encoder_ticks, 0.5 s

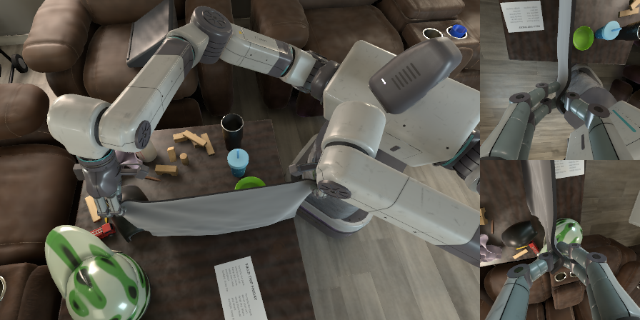R joints -22 139 66 71 113 -86 -19, 824 -366 498, 27 7 -96, 67 70 24, 0, tips 0 -7 146, 12 3 147, -12 5 147. L joints 147 15 -86 87 -57 102 -58, 500 -46 497, -10 -3 -99, -70 -71 9, 0, tips 0 5 146, 12 -8 147, -12 -1 145. Torso joints 21. Camera 810 -32 1060, -38 -30 -87, -62 79 0
1798,3627,2795,2861,3329,1074,1832,0,0,-7,146,12,3,147,-12,5,147,3724,2223,1072,3034,1403,3213,1389,0,0,5,146,12,-8,147,-12,-1,145,21

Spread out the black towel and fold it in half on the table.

1763,3656,2801,2863,3310,1179,1865,0,0,24,124,12,-22,132,-12,-21,132,3715,2283,1055,3060,1335,3216,1336,0,0,-26,124,12,19,133,-12,19,133,21
